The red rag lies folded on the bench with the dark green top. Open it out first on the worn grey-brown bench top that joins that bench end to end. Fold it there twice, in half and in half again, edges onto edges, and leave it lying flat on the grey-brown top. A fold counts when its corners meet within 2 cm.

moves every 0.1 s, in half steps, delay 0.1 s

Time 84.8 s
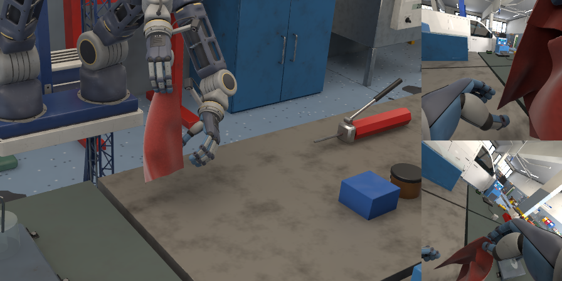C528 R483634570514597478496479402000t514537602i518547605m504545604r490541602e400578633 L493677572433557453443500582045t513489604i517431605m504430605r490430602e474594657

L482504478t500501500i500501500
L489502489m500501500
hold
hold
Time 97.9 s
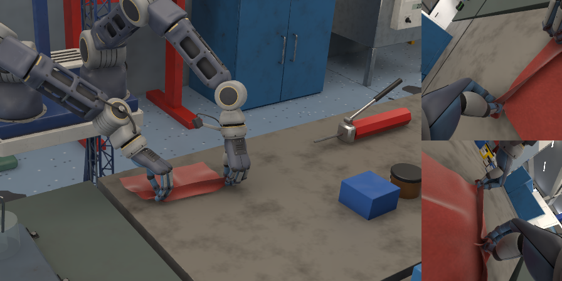C528 R481702569510598485592486464000t513537602i518547605m503546605r490541602e382616583 L522702586486597522459474588000t513467606i515459605m505459606r490462602e464604637

Rt501511495
R500498498500504500500t501506497i499493497m500498498r500503500 L502498500496500498500t501485494i502506498m499503498r499497500
R503498494500506500500t500496501i499501499m500503500r500508500 L504498498492500495500t500494497i503500500m499498499r499494500
R503498492500508498500t499484502i499511500m500511500r500519501 L506496499491500493500t499512499i502484500m499485499r500483500
R503498492500508498500t499487502i500506500m500507500r500506499 L506496497491500493500t499502499i501492500m499493500r500494500
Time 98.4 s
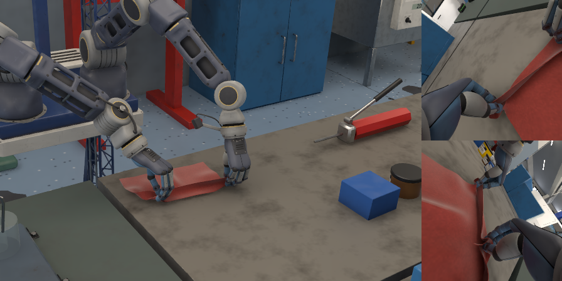C528 R481702568509598485591486461000t513536602i518549605m503548605r490546602e383617583 L522702585488598518459478588000t514468605i517458605m504458605r489457602e465603639

R503496494500508498500t499478501i500516500m500515500r500516499 L505498494490500495500t499513499i501482499m499487500r500488500
R505496492500508498500t500486500 L505498492489500493500t500515500i500484500m500488500r501488500
R506496482497512494500i500509500r500509500 L511496487481502488500m500488500
R507494472491514489500t500497500r500504500 L518496482475504486500t500508500m500490500r500491500e547494540
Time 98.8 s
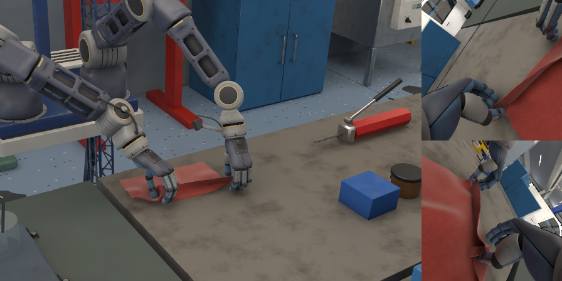C528 R482702566510598485588484456036t512515604i518564605m503563605r490564602e383619582 L524702583493599510458488590029t513482605i518438605m503442605r489442603e470602643

R505494472491514489500 L518496484477504486500r500494500
R506494478493514491500 L513496485481504486500
R506494480495512493500 L513498485483504488500e573516563
R504492480495510493500 L511498489487504493500e563520554
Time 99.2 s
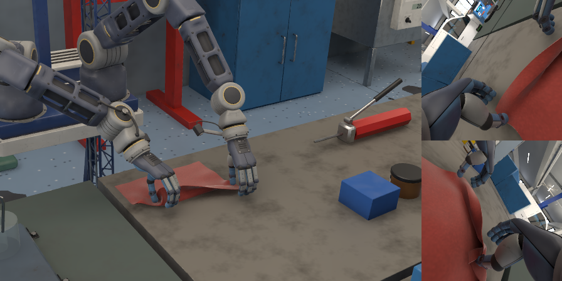C528 R484701560515596478581475448040t512513604i518565605m503565605r489566602e382624580 L528701579504600494460507591039t513487604i517435606m503434605r490434602e483603655

R504492476495512491500 L509500491489504493500e508510499
R505492472495516491500 L516492483485504489500e464502453
R503494472497516492500t500502500i500499500m500499500r500499500 L520486478481504486500t500499500i500501500m500501500r500501500
R501476486500512496500t500504500i500498500r500498500 L513470491489504491500
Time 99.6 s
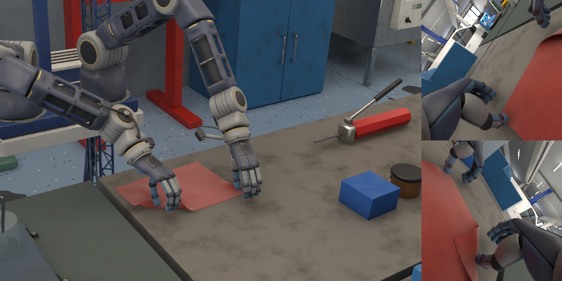C528 R485700554518595473574469441039t512513604i518565605m503565605r489566602e383628579 L532701575510598484464519591040t513487604i517435606m503434605r490434602e481604651

R498448504506510503500t501510499i500495500m500498500r500495500 L495450508500506498500t500498500i500502500r500502500
R496440524511508507500t500505500i500495500m500496500 L480440524508506503500t500496500r500502500e494460544
R495454538519510510500t500503500i500495500m500495500r500495500 L469450535511508507500t500491499i500505499m500502500r500504500e474458526
R494470544523514512500t500502501i500495500r500495500 L462468543515510509500t500498500i500502500m500501500
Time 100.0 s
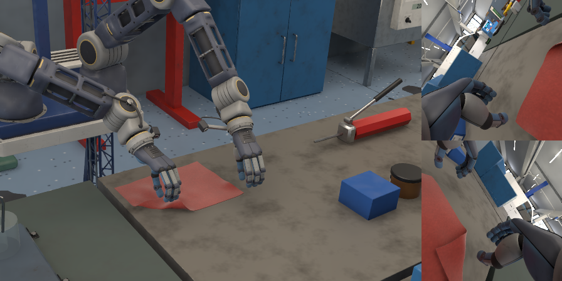C528 R484691556514596478570474433028t513520604i518561605m503562605r489561602e384617583 L530691577510598484468518593035t513484604i517437605m503435605r490436603e478596657

R494480544523514512500t500503500i500494500m500495500r500494500 L462480547517510510500t500493499i500505499m500503500r500504500
R492490545523512512500t500506500m500490500 L462490547517510510500t500502500i500499500m501500500
R492496545523512512500t500504500i500495500m500496500r500495500 L460494545517512510500t500496500i500503500m500502500
R495498534517510510500i500495500m500495500r500495500 L469496533513508507500t500501501i500501501m500504500
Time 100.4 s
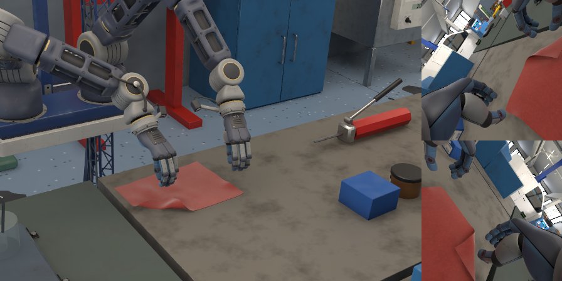C528 R483688566504600494564493424017t513524604i518554605m503554605r490555602e387611587 L522688587502600496474505597028t513479604i517440605m504437605r490440602e469590658

R499498516t500503500m500497500 Lt500496500i500502500m500502500
R500498504502502502500t500502500i500499500m500499500 Lt500501500
Rt500509497i500496498m500498499 L500498502t500502500m500501500
Rt500503499i500497499m500499500 Li500499500
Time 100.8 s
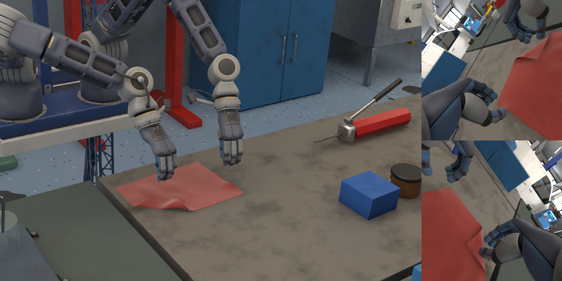C528 R483688569500600500562500421011t513527604i518550605m503551605r490551602e389611588 L519688590500600500477500597025t513478604i517442605m504439605r490441602e468589657

Rt500508497i500495498m500497499
Rt501511496i499493498m500496499
R496498500t501512496i499493498
Rt499492503i500505502m500502501
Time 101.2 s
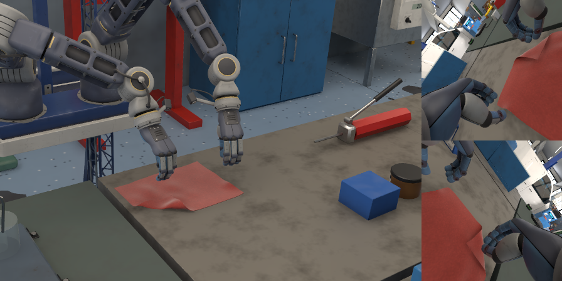C528 R482688569500600500562500421000t513537601i517545603m503548604r490551602e389611588 L519688590500600500477500597026t513480604i517441605m504441605r490441602e468589658

Rt499491504
Rt500492503
hold
R502500504 L493502505t500507500i500493500m500493500r500493500
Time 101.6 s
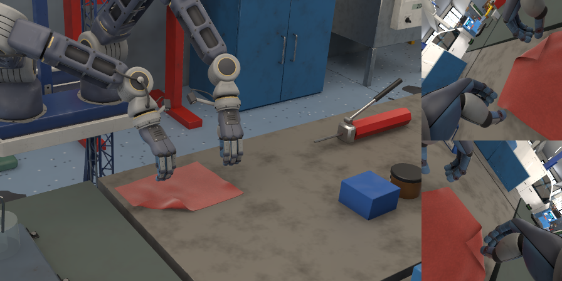C528 R482688569500600500562500421008t512529605i517550605m503550605r490551602e388611588 L519688590500600500477500597026t513480604i517441605m504441605r490441602e468589657

R511512517500504500500 L472514518
R520526526500508500500 L453528530498500500500t500507500i500494500m500494500r500494500
R523536530500510500500 L451540534t500509500i500492500m500492500r500492500
R522538526500510500500 L455546530498500500500t500506500i500494500m500494500r500494500e528504523
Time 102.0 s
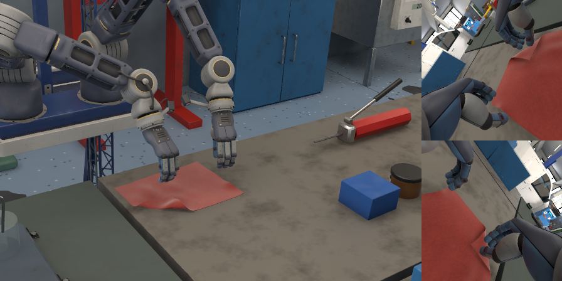C528 R485692572500600500559500419009t513529605i517550605m503550605r490551602e395613588 L512692594500600499477501597041t513487604i517434605m503434605r490434603e470588663

R514536519 L466548523t500507500i500493500m500493500r500493500
R507532513500504500500e517526491 L479544514
R503526506 L489534507
R502516504 L494524503
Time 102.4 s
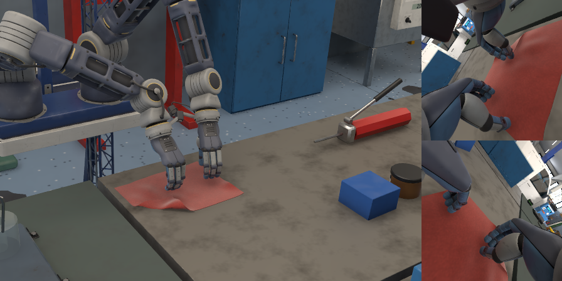C528 R488700576500600500555500416009t513529605i517550605m503550605r490551602e399618587 L506702598500600499477501597056t513495605i517426605m503426605r490426603e474590662

R500506502 L498512504
hold
hold
hold
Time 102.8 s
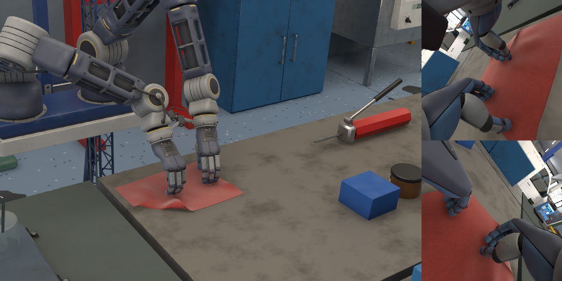C528 R488702576500600500555500416009t513529605i517550605m503550605r490551602e400619587 L506704598500600499477501597057t512495604i517426605m503425605r490426603e474591661

R498504500
R497510492 Lt502501500
R493508471500504500500
R486502451500510500500
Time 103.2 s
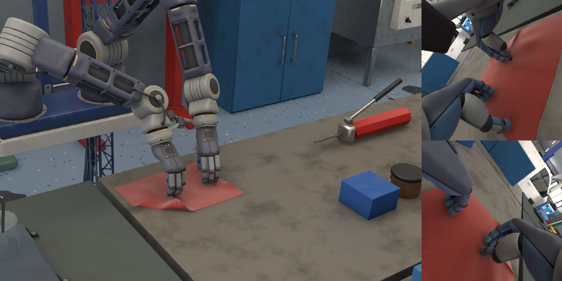C528 R488703574500600500555500416009t513529605i517550605m503550605r490551602e399620586 L506704598500600499477501597057t512495604i517426605m503426605r490426603e474591661

R483498440500512500500
R484496438500512500500
R486496438498512498500 Lt502500501
R486498438498510500500
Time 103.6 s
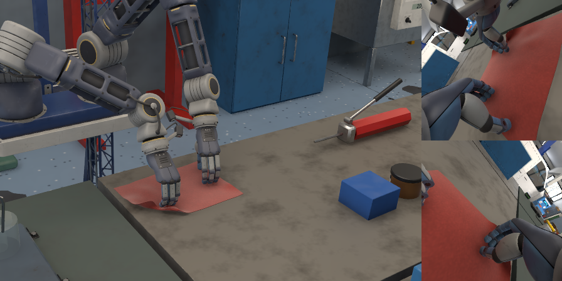C528 R485703561500600500547500412009t513529605i517550605m503550605r490550602e397621584 L506704598500600499477501597057t512496604i517426605m503426605r490426603e474591661

R486498438500512500500e491518489
R486496438500512500500e491520489
R484496436500510500500e493520489 L500504502498500500500t503501500
R484494436500510500500
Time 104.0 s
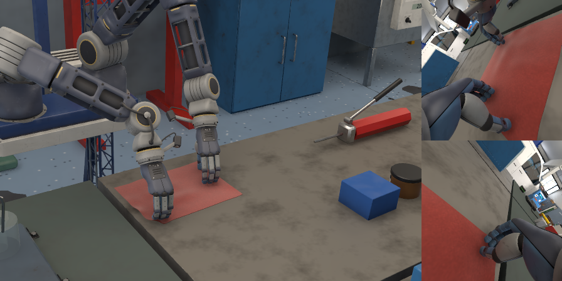C528 R482703548500600500539500408009t513529605i517550605m503550605r490550602e395625582 L506704598500600499477501597057t512495605i517426605m503426605r490426603e474591661

R484492434498510500500
R485486442498508500500t500494500i500506500m500506500r500506500 L500500504t503503500i500497500m500498500r500497500
R483460484500498500500t500492500i500508500m500508500r500508500 L499480506498494500500t503504500m500497500
R481434534500486500500t500495500i500505500m500505500r500505500 L497458508500488500500t502508500i500494500m500494500r500494499e486476527
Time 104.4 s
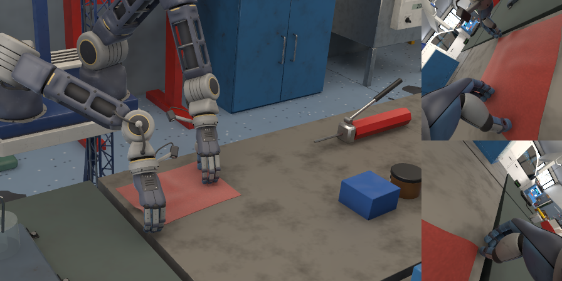C528 R479701535500600500534500406014t513526605i517553605m503553605r489553602e393625582 L506704598500600499476501597059t514497605i517424605m503425605r490424603e473590662

R475440572498476498500t500486500i500514500m500513500r500512500e447442513 L495454512500484500500t500506500m500495500
R471468594500472500500t500495500i500505500m500505500r500505500e445450513 L495466514500480500500t498505500i500495500m500495500r500494500
R469490604500470500500t500485500i500514500m500514500r500511500e451458514 L495480514500480500500t498504500i500495500m500494500r500494500
R473498600500472500500t500478500i500521500m500518501r500518501e459464514 L495486512502480500500i500496500
